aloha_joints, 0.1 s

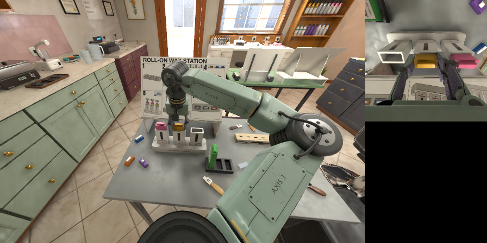R joints 59 105 -69 117 -75 98 -113, 657 15 160, 14 -2 -99, 9 100 0, 49. Torso joints 618. Base. Camera 240 0 537, 76 0 -65, 0 -100 0
[1.026, 1.833, -1.213, 2.034, -1.306, 1.707, -1.980, 0.41, 0.618, 0.000, 0.000, 0.000]

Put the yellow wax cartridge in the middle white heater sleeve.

[1.025, 1.828, -1.220, 2.036, -1.307, 1.705, -1.988, 0.50, 0.618, 0.000, 0.000, 0.000]
